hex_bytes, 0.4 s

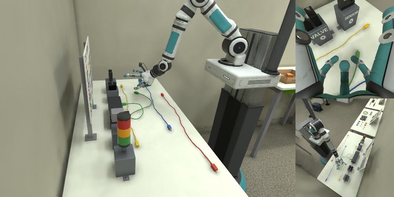R -51 505 1171, -69 68 25, 72 61 33, 95, tips 0 -119 127, 112 -36 129, 15 21 147, 12 -17 93, -25 -8 147. Base. Camera 597, 2 46 89, 100 -5 0

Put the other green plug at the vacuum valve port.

921A3193C7028B68B665F800800800800800800800800800800800800800800800800800800
